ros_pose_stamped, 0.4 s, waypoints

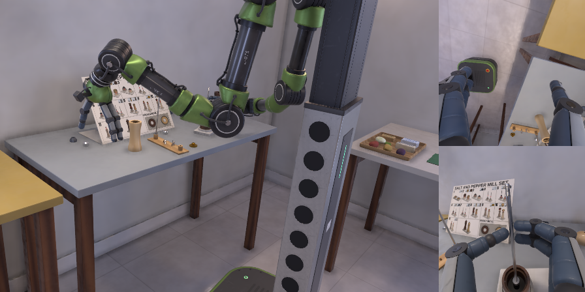R 575 -349 163, 98 17 2, 17 -98 2, 7, tips 0 -13 130, 12 11 130, -12 11 130. L 438 448 230, 0 0 -100, 100 0 0, 126, tips 0 75 145, 12 -74 147, -12 -74 147. Base. Camera -392 1192 605, 46 -82 -35, -85 -52 9
right_pose: {position: {x: 0.5751, y: -0.3494, z: 0.1629}, orientation: {x: -0.698, y: -0.067, z: -0.711, w: 0.057}}
right_gripper: {position: 0.0073}
right_thumb: {thumb_x: 0.0000, thumb_y: -0.0132, thumb_z: 0.1300}
right_index: {index_x: 0.0115, index_y: 0.0114, index_z: 0.1302}
right_middle: {middle_x: -0.0115, middle_y: 0.0111, middle_z: 0.1303}
left_pose: {position: {x: 0.4377, y: 0.4483, z: 0.2296}, orientation: {x: -0.708, y: -0.707, z: 0.001, w: 0.002}}
left_gripper: {position: 0.1261}
left_thumb: {thumb_x: 0.0000, thumb_y: 0.0752, thumb_z: 0.1454}
left_index: {index_x: 0.0115, index_y: -0.0741, index_z: 0.1465}
left_middle: {middle_x: -0.0115, middle_y: -0.0741, middle_z: 0.1465}
base: {forward: 0.0000, left: 0.0000, turn_left: 0.000}

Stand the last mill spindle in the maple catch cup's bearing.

right_pose: {position: {x: 0.5756, y: -0.3496, z: 0.1631}, orientation: {x: -0.698, y: -0.069, z: -0.710, w: 0.058}}
right_gripper: {position: 0.0397}
right_thumb: {thumb_x: 0.0000, thumb_y: -0.0288, thumb_z: 0.1290}
right_index: {index_x: 0.0115, index_y: 0.0282, index_z: 0.1302}
right_middle: {middle_x: -0.0115, middle_y: 0.0279, middle_z: 0.1303}
left_pose: {position: {x: 0.4378, y: 0.4481, z: 0.2297}, orientation: {x: -0.708, y: -0.707, z: 0.001, w: 0.001}}
base: {forward: 0.0001, left: -0.0003, turn_left: 0.000}
